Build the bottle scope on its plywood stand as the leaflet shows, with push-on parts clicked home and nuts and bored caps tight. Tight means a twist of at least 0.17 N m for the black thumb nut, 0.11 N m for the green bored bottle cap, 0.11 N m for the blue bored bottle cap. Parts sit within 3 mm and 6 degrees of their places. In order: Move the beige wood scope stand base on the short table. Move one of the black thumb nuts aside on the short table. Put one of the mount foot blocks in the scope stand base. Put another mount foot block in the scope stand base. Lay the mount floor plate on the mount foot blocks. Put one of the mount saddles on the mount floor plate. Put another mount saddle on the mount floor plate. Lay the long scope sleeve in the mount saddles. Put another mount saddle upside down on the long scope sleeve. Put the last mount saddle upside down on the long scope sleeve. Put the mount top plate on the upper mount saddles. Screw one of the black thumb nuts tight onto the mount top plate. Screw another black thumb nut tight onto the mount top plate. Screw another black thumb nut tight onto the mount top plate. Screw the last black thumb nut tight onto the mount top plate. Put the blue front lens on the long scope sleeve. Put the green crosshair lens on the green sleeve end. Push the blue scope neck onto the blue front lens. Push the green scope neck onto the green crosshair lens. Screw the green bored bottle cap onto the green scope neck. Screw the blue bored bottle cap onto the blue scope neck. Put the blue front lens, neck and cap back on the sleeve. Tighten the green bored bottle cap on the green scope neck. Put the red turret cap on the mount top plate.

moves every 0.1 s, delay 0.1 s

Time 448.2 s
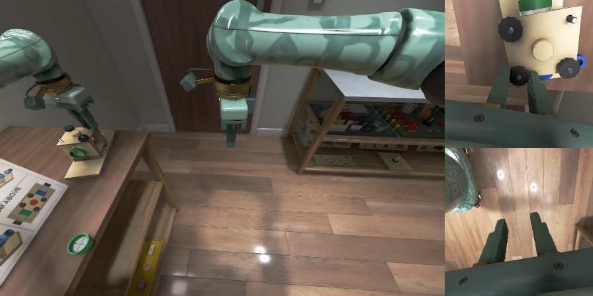C547 R502576330500600501494500600031e570520303 L392591360501600501405501532024e380539287 E503548

L499500499500558500500
L499500499500557501500
L499500499500557501500
L499500499500557501500
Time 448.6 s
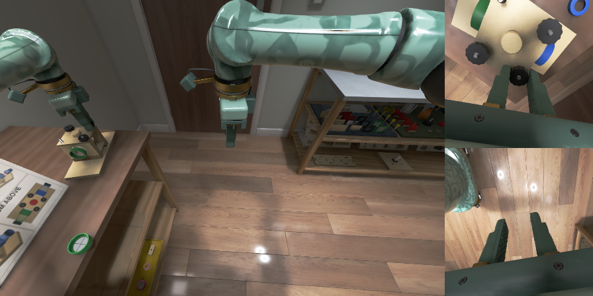C547 R502576330500600501494499600031e570520303 L392591360502600499474501597024e381542288 E503548

L499500499500557501500
L499500499500557501500
L499500500500557501500
L499500500500558500500e502504502
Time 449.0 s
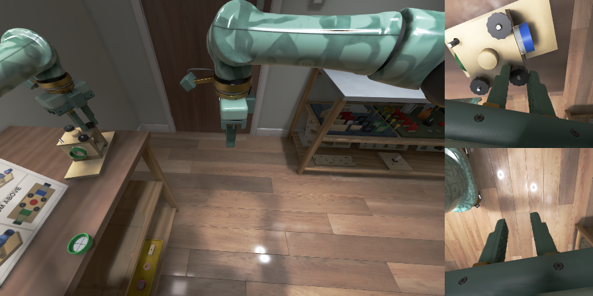C547 R502576330500600501494499600031e570520303 L392591360501600498557501582024e382545290 E503548

L499500500500558500500
L499500500500557501500
L499500500500557501500
L499500500500557501500
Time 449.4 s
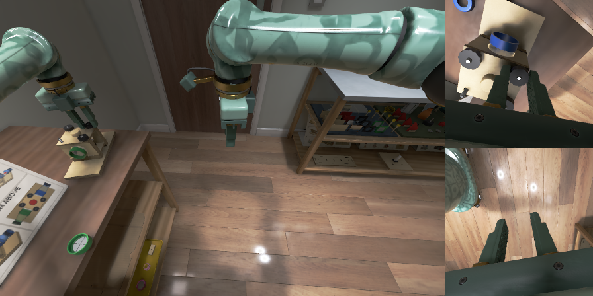C547 R502576330500600501494499600031e570520303 L392591360499600497600501508024e383547290 E503548

L499500500500557500500
L500500500500544500500
L500500500500522500500
hold
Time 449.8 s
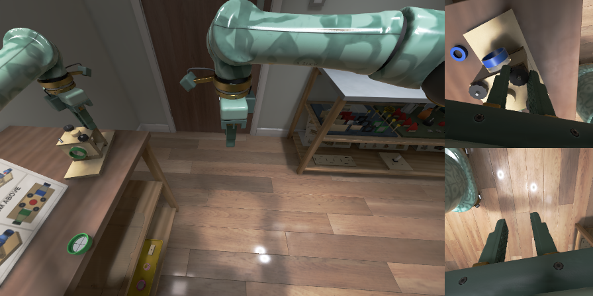C547 R502576330500600501494499600031e570520303 L392591360498600498586500449024e383550290 E503548

hold
L500500500500499500514
L500500500500499500507
L500499499501496500500
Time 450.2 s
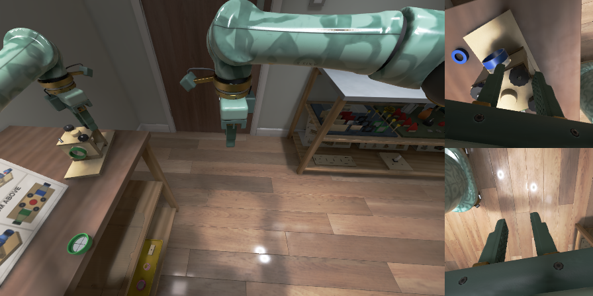C547 R502576330500600500494500600031e570520303 L391591360498600498586500449031e384550290 E503548

L501496499501476500500
L501494500500454500500
L501494501500444500500
L501495500500443500500
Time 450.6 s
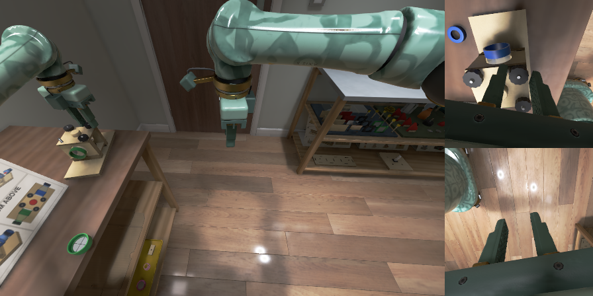C547 R502576330500600501494499600031e570520303 L392590360499600497600501504031e383547291 E503548

L500497499500443500500
L500499499500443500500
L501499499500442500500e497490497
L501499500501443500500
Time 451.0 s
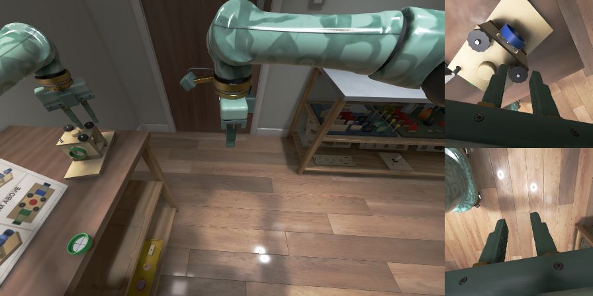C547 R502576330500600500494500600031e570520303 L392589360501600497561502579031e382544290 E503548

L500499500501443500500
L500499499500443500500
L500499499500443500500
L501499500500444499500
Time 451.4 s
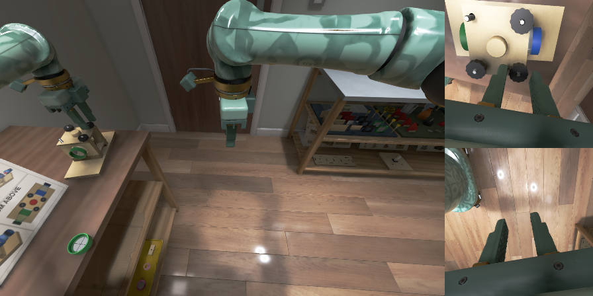C547 R502576330500600500494500600031e570520303 L392589360501600499479501598031e381541289 E503548

L500499500500443499500
L500499500500443500500
L500499500500442500500e499490499
L500499499500443500500
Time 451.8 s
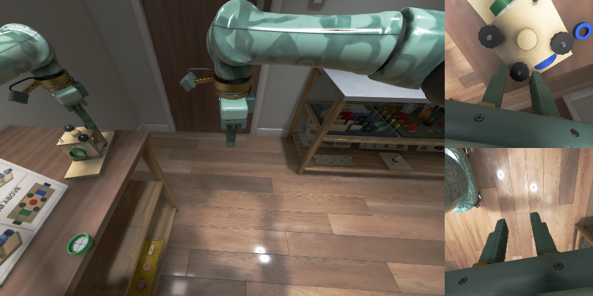C547 R502576330500600501494500600031e570520303 L392589360501600501417501556031e381539288 E503548

L500499499500443500500
L500500499500442500500
L500499500501443500500
L500499499501444500500
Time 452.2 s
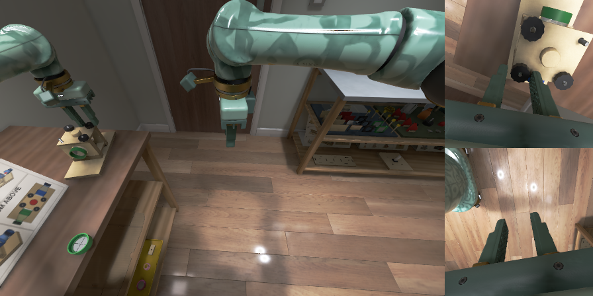C547 R502576330500600500494500600031e570520303 L392589360500600501404500472031e380536288 E503548

L499500499500443500500
L500502499500443499500e502491501
L500504500501443499500
L500505499501447500469
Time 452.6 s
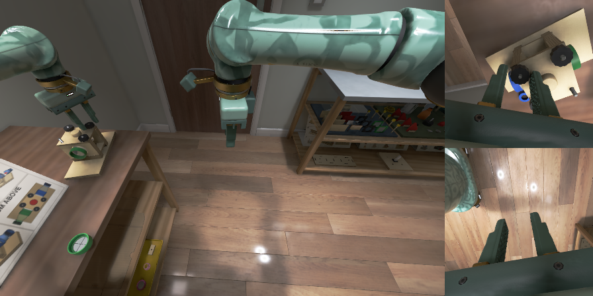C547 R502576330500600501494500600031e570520303 L392590360498600501459500409031e381533288 E503548

L500503499500467500500
L501501500500488500500
hold
L500501500500505500500
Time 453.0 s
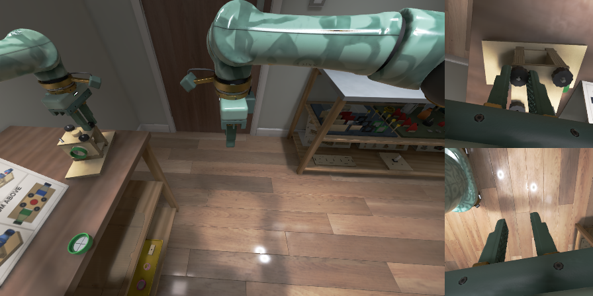C547 R502576330500600501494499600031e570520303 L392591360498600500499500400023e381531289 E503548

L500501500500525500500
L500501500500546500500
L500501500500557500500
L500501500500559500500
